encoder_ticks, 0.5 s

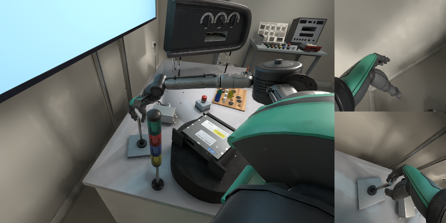R joints 80 70 -93 100 69 -42 22, 527 -306 957, -2 -1 -100, 96 28 -2, 18, tips 15 30 124, 24 64 125, 7 64 125, -10 40 66, -21 39 59. L joints 9 29 -12 121 2 -97 52, 449 280 947, -1 0 -100, -82 -57 1, 96, tips 15 12 123, 21 -106 124, 4 -106 125, -13 -107 122, -28 -104 102. Torso joints 344. Base. Head -42 38. Camera 81 -58 1412, 56 -53 -64, -67 -74 3
2955,2840,984,3181,2839,1574,2299,18,15,30,124,24,64,125,7,64,125,-10,40,66,-21,39,59,2152,2376,1909,3423,2066,940,2639,96,15,12,123,21,-106,124,4,-106,125,-13,-107,122,-28,-104,102,344,0,0,2048,1571,2479

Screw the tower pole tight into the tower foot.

2898,2750,1090,2925,3363,1413,1382,13,15,34,124,24,61,125,7,59,125,-10,40,65,-21,39,59,2152,2376,1909,3422,2066,940,2639,96,15,12,123,21,-106,124,4,-106,125,-13,-107,122,-28,-104,102,344,0,0,2048,1571,2479
